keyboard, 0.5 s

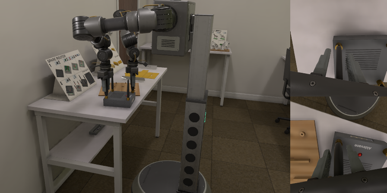R -70 483 1580, 0 100 0, 27 0 -96, 34. L -228 482 1464, 0 100 0, 39 -1 92, 34. Base. Camera 596, 1 34 94, 100 -2 0

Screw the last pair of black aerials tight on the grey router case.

R> d1 q7 x34 L> q8 x34
